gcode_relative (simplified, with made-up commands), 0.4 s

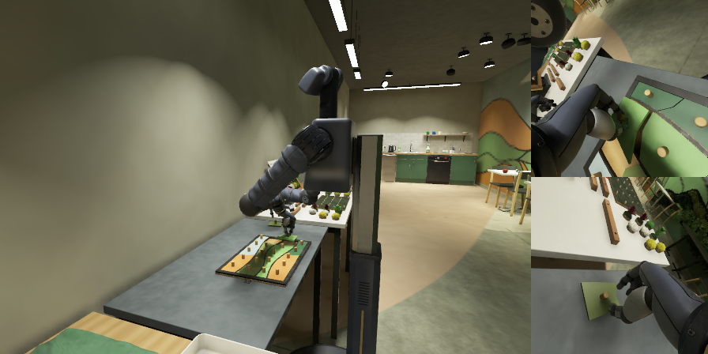R 436 -507 868, 0 1 -100, -59 -81 0, 18, tips 15 24 124, 15 70 125, 6 43 74, -10 40 66, -22 39 59. L 269 -208 864, 7 0 -100, 47 88 4, 2, tips 15 -35 124, 16 -59 126, 6 -45 65, -10 -42 58, -22 -41 53. Base. Camera -122 1165 1354, 35 -93 -14, -94 -35 0

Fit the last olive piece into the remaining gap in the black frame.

T1 G91 G1 X1.9 Y-7.1 Z-12.6 A-0.3 B-0.1 C-2.0 S17.6
T2 G91 G1 X-0.1 Y-1.6 Z-10.7 A-0.2 B-0.5 C0.0 S0.2
